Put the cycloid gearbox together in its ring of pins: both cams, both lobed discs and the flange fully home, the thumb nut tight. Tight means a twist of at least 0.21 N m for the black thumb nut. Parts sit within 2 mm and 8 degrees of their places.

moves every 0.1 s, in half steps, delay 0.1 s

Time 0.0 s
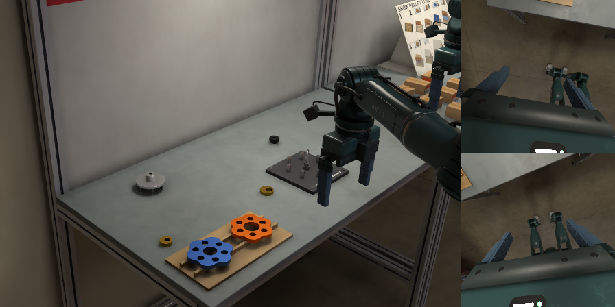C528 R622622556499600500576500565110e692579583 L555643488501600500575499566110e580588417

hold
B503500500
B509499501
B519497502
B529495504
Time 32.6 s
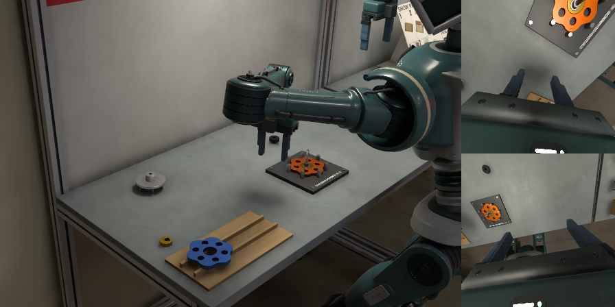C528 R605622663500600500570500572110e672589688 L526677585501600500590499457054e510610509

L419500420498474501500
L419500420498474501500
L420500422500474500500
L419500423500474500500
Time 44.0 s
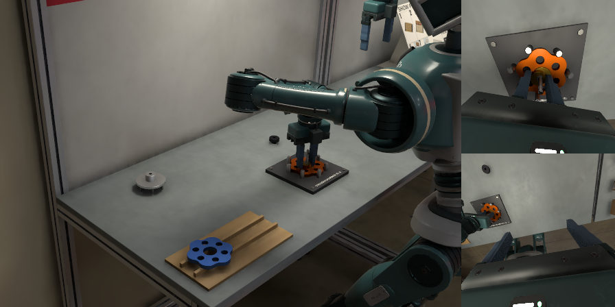C528 R605622663500600500570500572110e672589688 L557697614501600500590499543038e509620559

hold
hold
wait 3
L500488500
L500474500
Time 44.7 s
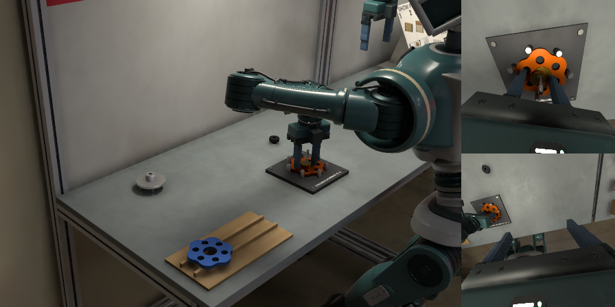C528 R605622663500600500570500572110e672589688 L557696614501600500590499543046e509620559

L500454500
L498438497500500500540
L489424481500500500540
L478424460500500500540
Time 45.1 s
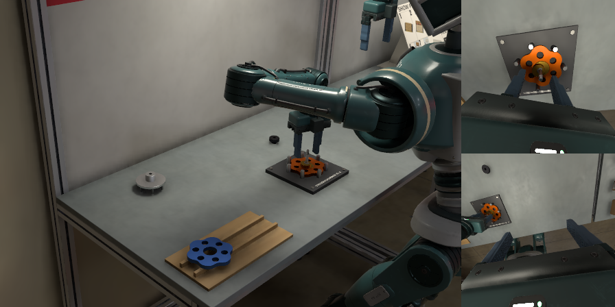C528 R605622663500600500570500572110e672589688 L556684612501600500591499543059e508614555

L461450435500502500540
L448480417500502500540e489492388
L442496407499502498533e496502374
L442500404500502500500e506508363
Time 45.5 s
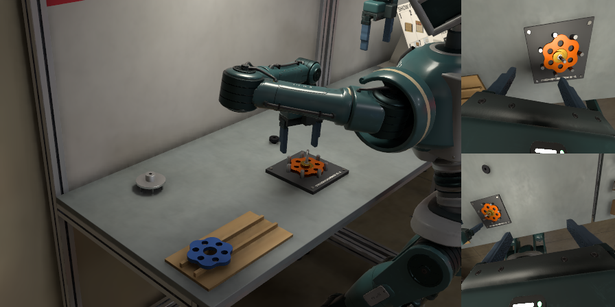C528 R605622663500600500570500572110e672589688 L546677597501600500591499541095e506611533

L442502404498504501500e518514363
L442502404498504501500e532520367
L441500405
L441500405498502501500
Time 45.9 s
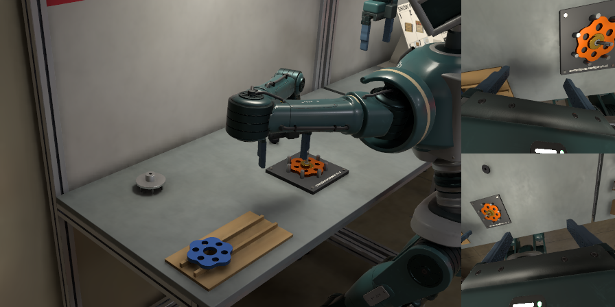C528 R605622663500600500570500572110e672589688 L533677577501600501592499539110e512615504

L442502404498504501500
L442502404498504501500
L440502403498504501500
L440500403
